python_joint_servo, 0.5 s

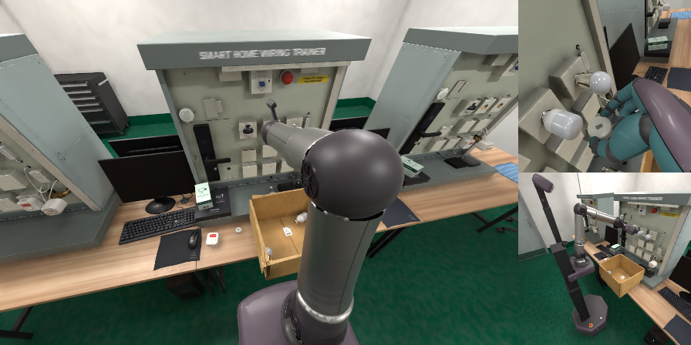R joints -6 14 -7 99 116 -33 -36, 644 -90 554, 74 10 -66, 14 -99 0, 18, tips 15 23 124, 15 67 125, 6 45 63, -10 43 56, -22 42 51. Torso joints 810. Base. Head -12 43. Camera 23 137 951, 72 -15 -68, -20 -98 0
arm.servo_j([-0.103, 0.236, -0.123, 1.731, 2.032, -0.574, -0.620])
arm.gripper.move(0.018)
arm.move_thumb(0.015, 0.023, 0.124)
arm.move_index(0.015, 0.067, 0.125)
arm.move_middle(0.006, 0.045, 0.063)
arm.move_ring(-0.010, 0.043, 0.056)
arm.move_little(-0.022, 0.042, 0.051)
torso.move(0.810)
base.move(0.000, 0.000, 0.000)
head.move(-0.202, 0.751)

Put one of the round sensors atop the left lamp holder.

arm.servo_j([-0.038, 0.507, -0.067, 1.249, 2.279, -0.680, -0.914])
arm.gripper.move(0.004)
arm.move_thumb(0.016, 0.035, 0.121)
arm.move_index(0.016, 0.056, 0.122)
arm.move_little(-0.021, 0.041, 0.051)
